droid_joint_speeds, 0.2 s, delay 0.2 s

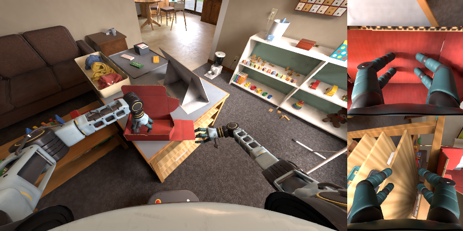R joints 19 32 -32 58 112 -73 -110, 449 -157 758, 5 91 -40, 1 40 91, 51, tips 19 -34 131, 19 34 131, -19 34 131, -19 -33 131. L joints 56 36 -73 91 63 -86 -41, 481 151 837, 1 0 -100, 5 100 0, 40, tips 18 29 130, 19 -27 130, -19 -27 131, -19 29 131. Torso joints 720. Base. Head -3 53. Camera 123 -5 1417, 61 -3 -79, -5 -100 0

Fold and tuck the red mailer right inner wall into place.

[0.01, -0.02, 0.00, -0.05, 0.00, -0.01, -0.03, 0.54, 0.000, 0.000, 0.000, 0.000, 0.000, 0.000, 0.000, 0.000, 0.000, 0.000, 0.000, 0.000, -0.01, -0.01, -0.01, -0.02, -0.01, 0.02, -0.01, 0.83, 0.000, -0.005, 0.000, 0.000, -0.002, 0.003, 0.000, -0.005, 0.001, 0.000, 0.003, 0.001, 0.000, 0.000, 0.000, 0.00, 0.00, 0.00]
